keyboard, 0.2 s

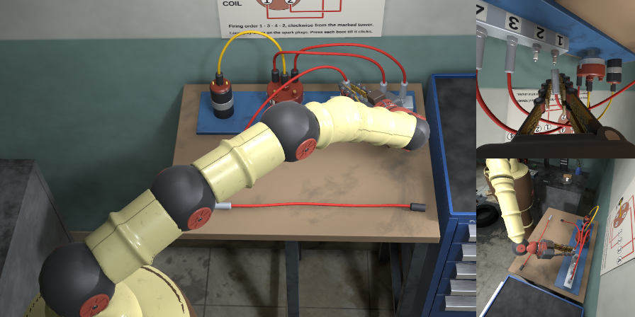R 183 1380 1262, -38 39 84, -89 11 -45, 17. Camera 2455, -6 79 61, 100 7 0

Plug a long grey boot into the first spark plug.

> a6 f2 w15 i4 e2 j5 x17
